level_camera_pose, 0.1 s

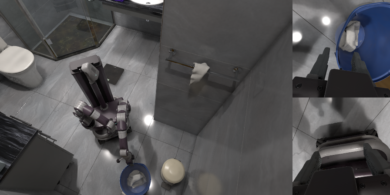R -304 1565 514, 0 100 0, -92 0 -39, 94. L -134 1629 270, 22 96 -17, 16 -21 -96, 50. Camera 1950, 0 87 50, 100 0 0
R424891379500600500408500461094 L467907318522596483516479404050

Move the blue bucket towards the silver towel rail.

L467909317522596484516480403050
